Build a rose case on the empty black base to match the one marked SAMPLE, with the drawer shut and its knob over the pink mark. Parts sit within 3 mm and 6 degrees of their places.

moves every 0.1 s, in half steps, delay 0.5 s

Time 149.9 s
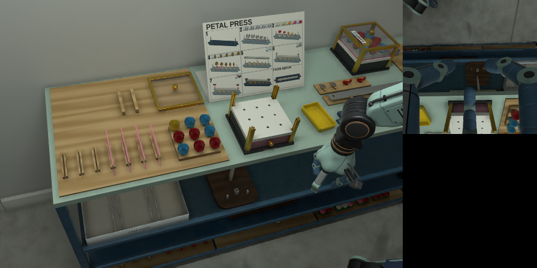C549 R598709394500600500403500524046t500469647i527515647m473515647e658588372

B525525474
B527527471
B529529469
B532530467
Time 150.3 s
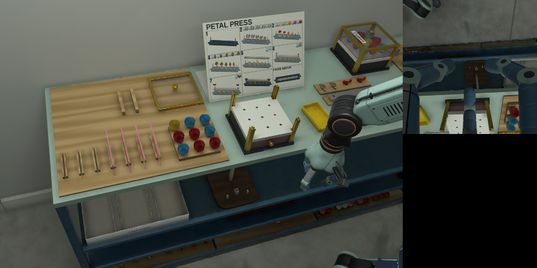C549 R590709396500600500404500530046t500469647i527515647m473515647e648588370

B533532465
B534533464
B536535462
B537536461
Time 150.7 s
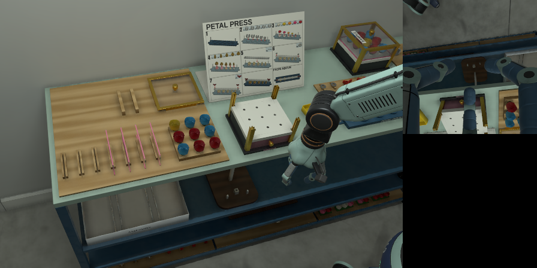C549 R578709400500600500407500538046t500469647i527515647m473515647e633588369

B539537460
B539537460
B540538459
B540538458
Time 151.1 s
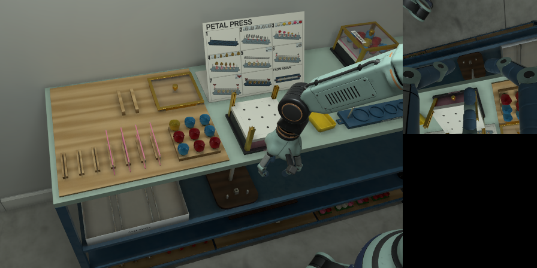C549 R562709406500600500412500548046t500469647i527515647m473515647e615588369

B539538459
B538537460
B538537460
B538536460
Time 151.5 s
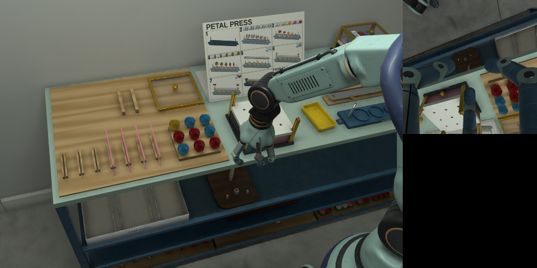C549 R548709413500600500418500557046t500469647i527515647m473515647e599588371

B537535462
B535534463
B533532465
B531530467
